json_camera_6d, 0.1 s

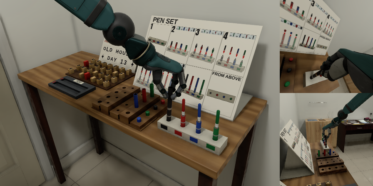R 83 3 675, 11 85 51, 99 -15 4, 1, tips 15 38 123, 25 52 125, 5 56 125. Camera 1257, -7 -87 -48
{"arm": {"position": [0.083, 0.003, 0.675], "rotation": [-0.108, -0.503, 0.858, 0.988, -0.149, 0.037], "gripper": 0.001, "thumb": [0.015, 0.038, 0.123], "index": [0.025, 0.052, 0.125], "middle": [0.005, 0.056, 0.125]}}

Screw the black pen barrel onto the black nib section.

{"arm": {"position": [0.081, -0.001, 0.684], "rotation": [-0.230, -0.401, 0.887, 0.965, -0.209, 0.156], "gripper": 0.000, "thumb": [0.015, 0.045, 0.121], "index": [0.023, 0.048, 0.124], "middle": [0.006, 0.050, 0.123]}}
